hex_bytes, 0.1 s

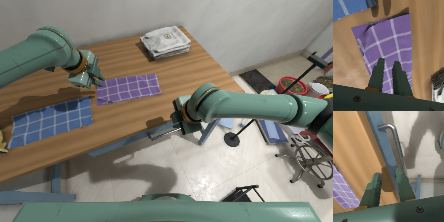R 31 441 240, -32 91 27, 28 36 -89, 27. L -261 384 387, 7 93 37, 17 -38 91, 16. Base. Head 0 57. Camera 1276, 0 84 54, 100 0 0

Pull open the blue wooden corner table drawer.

8218778E17F87DF7C3C1A800800800800800800DB5800800800800800
